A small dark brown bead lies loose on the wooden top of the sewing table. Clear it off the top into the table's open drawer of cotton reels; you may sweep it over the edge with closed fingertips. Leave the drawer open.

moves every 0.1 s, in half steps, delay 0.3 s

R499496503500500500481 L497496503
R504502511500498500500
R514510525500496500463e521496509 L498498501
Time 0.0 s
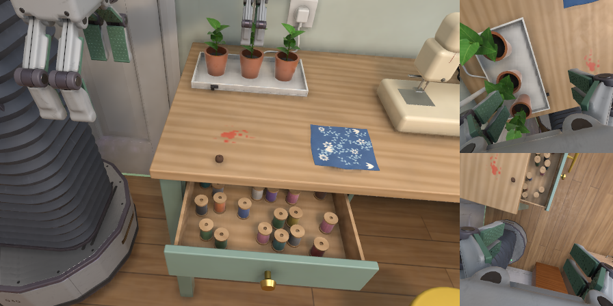C546 R465556323500600500493500400112e389532265 L519583426500600500494500400112e426561439

R527526543500492500500e536486516
R541538557500490500474e549496528
R551548566499488498500e559514542
R553550570499486498470
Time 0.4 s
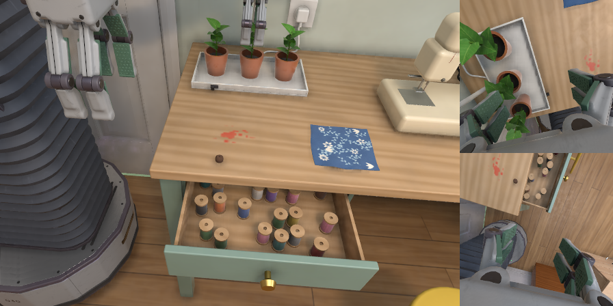C546 R468560328500600500497500400073e393531267 L519583426500600500493500400112e426561439

R548552569499486498500
R547552566501488497471 L497496503
R544556564501488497500
R544560564501486497473
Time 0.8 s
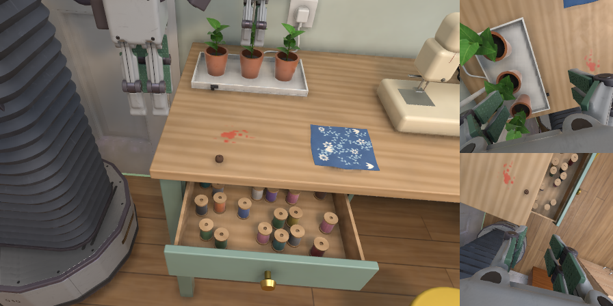C546 R480571342499600500506500400036e406535277 L519583426500600500493500400112e426561439

R543562561499486498500
R541566557499486498500
R537572552501488497500
R532578545501488497500
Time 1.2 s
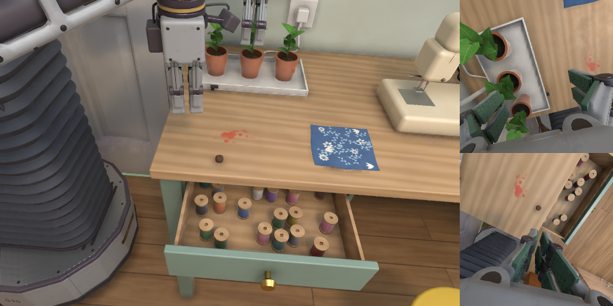C546 R490585355499600500516500401000e415540289 L519583426500600500494500400112e426561439

R524576536501488497500
R515570527499488498500
R508558516499492498500
R503538507501494497500
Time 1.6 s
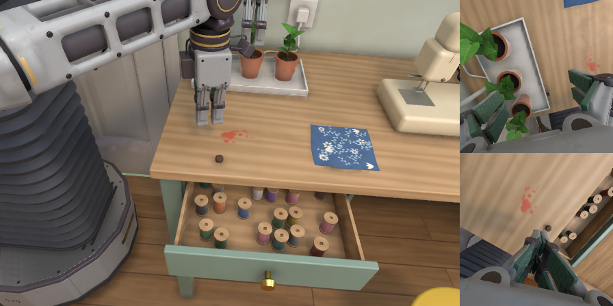C546 R498602365499600500525500403000e421545300 L519583426500600500493500400112e426561439

R499520503
R497506499
hold
hold
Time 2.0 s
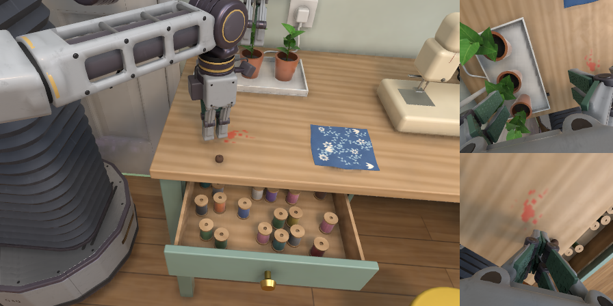C546 R499611367500600500530500405000e421548303 L519583426500600500493500400112e426561439

hold
hold
hold
R497494503
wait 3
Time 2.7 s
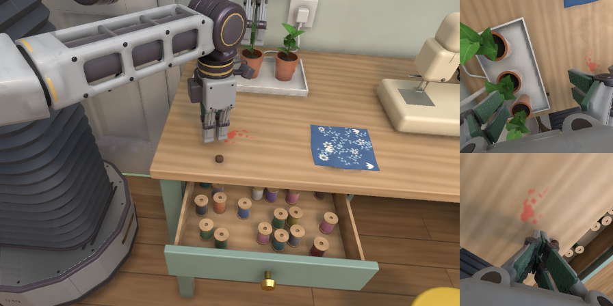C546 R499611367500600500530500405000e421548303 L519583426500600500493500400112e426561439

R500510496
R503522490
R502526484
R505522481
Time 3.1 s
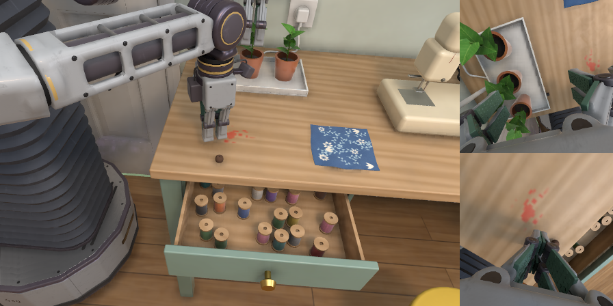C546 R499612367500600500530500405000e421548303 L519583426500600500493500400112e426561439

R506512472
R509500467
R511496462e496502495
R511496462
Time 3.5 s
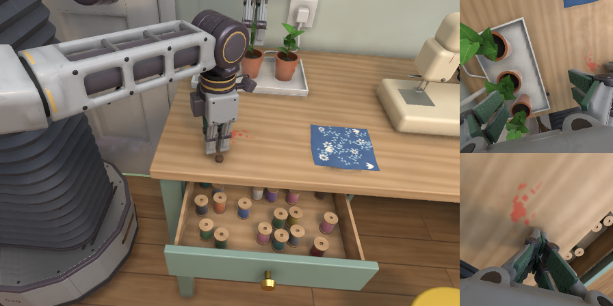C546 R501617362500600500530500405000e420549302 L519583426500600500493500400112e426561439

R509498462
R510496464
R510496464
R509496467
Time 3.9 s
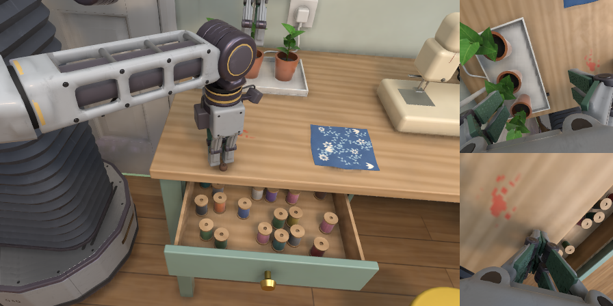C546 R503617354500600500530500405000e418549299 L519583426500600500493500400112e426561439

R507496474
R505496481
R502496489
hold
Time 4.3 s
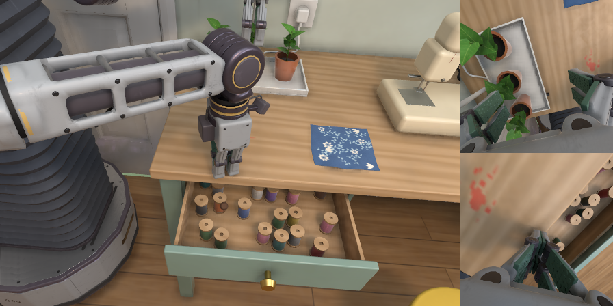C546 R506617346500600500530500405000e418547297 L519583426500600500493500400112e426561439

R498496501
hold
hold
hold
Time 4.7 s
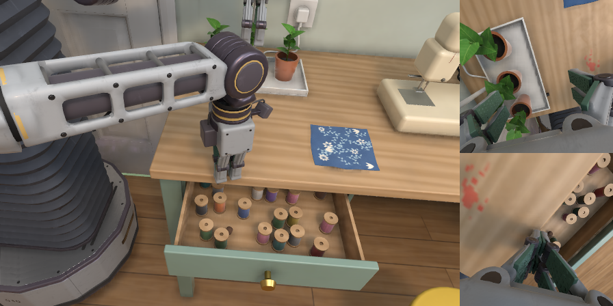C546 R506617344500600500530500405000e417547297 L519583426500600500493500400112e426561439

hold
R498482501500500500532
R499464498500500500540
R501444491500500500540
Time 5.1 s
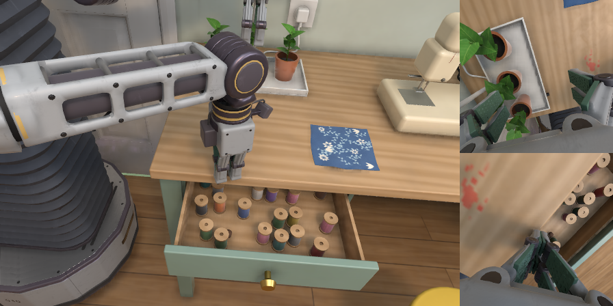C546 R506617344500600500530500405000e417547297 L519583426500600500493500400112e426561439

R502432482500500500540
R506428472500500500540
R510434464498500501540
R512446463498500501540
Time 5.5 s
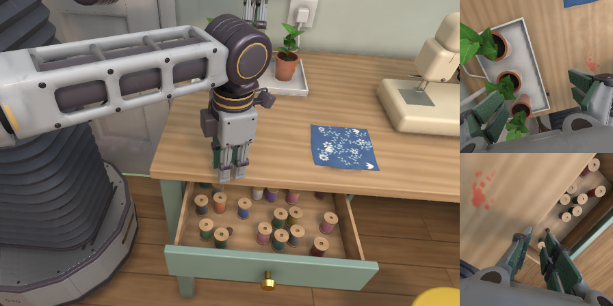C546 R507607342501600500530500405046e417543294 L519583426500600500493500400112e426561439

R510458466500500500534
R507472474
R505482481
R502490493
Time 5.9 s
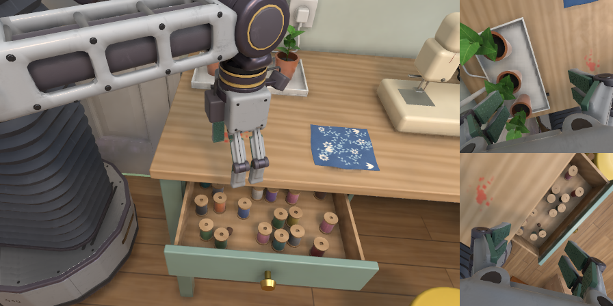C546 R509596334501600500530500405109e417538291 L519583426500600500493500400112e426561439

hold
hold
hold
hold
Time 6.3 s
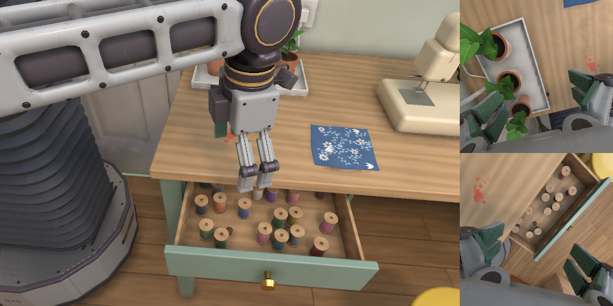C546 R510594331500600500530500405112e417537290 L519583426500600500493500400112e426561439

R498496501
hold
hold
hold
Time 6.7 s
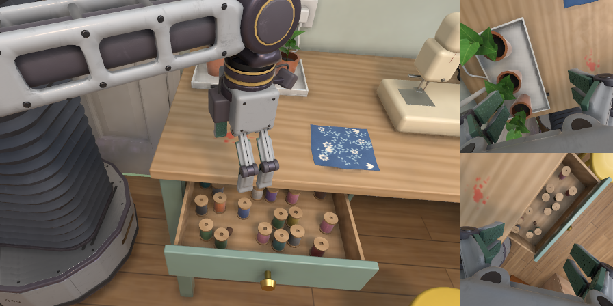C546 R510594331500600500530500405112e417537290 L519583426500600500493500400112e426561439

hold
hold
hold
hold
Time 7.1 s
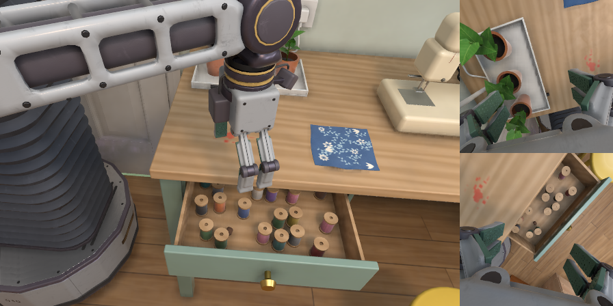C546 R510594331500600500530500405112e417537290 L519583426500600500493500400112e426561439

done
